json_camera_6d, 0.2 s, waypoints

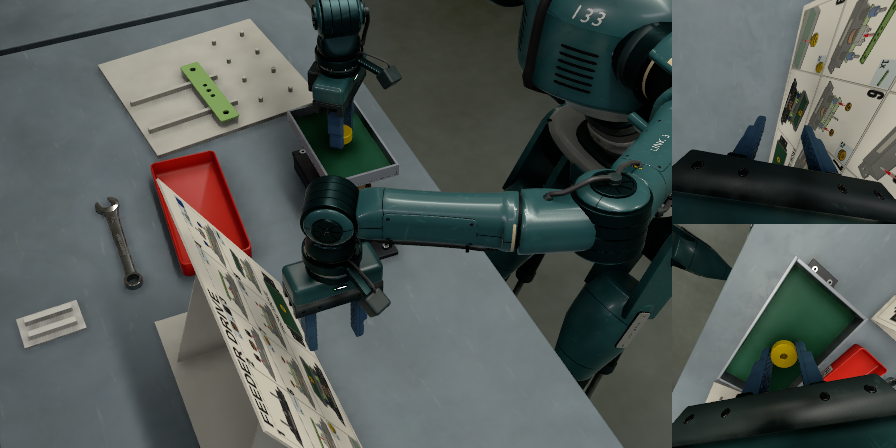R 8 -141 1568, 3 72 69, -33 66 -68, 32. L -2 134 1274, 2 71 70, -93 27 -25, 50. Base. Camera 1128, -2 -72 -69
{"right": {"position": [0.008, -0.141, 1.568], "rotation": [0.944, 0.209, -0.254, -0.328, 0.660, -0.675], "gripper": 0.032}, "left": {"position": [-0.002, 0.134, 1.274], "rotation": [0.368, 0.645, -0.670, -0.930, 0.269, -0.251], "gripper": 0.050}, "base": [0.000, 0.000, 0.000]}

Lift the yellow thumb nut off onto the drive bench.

{"right": {"position": [0.007, -0.142, 1.568], "rotation": [0.982, -0.149, 0.119, 0.189, 0.676, -0.712], "gripper": 0.000}, "left": {"position": [-0.002, 0.134, 1.274], "rotation": [0.368, 0.645, -0.670, -0.930, 0.269, -0.251], "gripper": 0.050}, "base": [0.000, 0.000, 0.000]}
